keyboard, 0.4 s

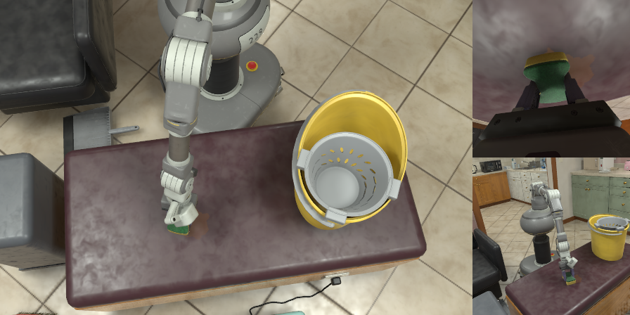R -160 1348 288, -5 96 -26, 98 0 -20, 47. Camera 1368, 0 94 34, 100 0 0

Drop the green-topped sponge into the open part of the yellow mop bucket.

> d61 s12 x2
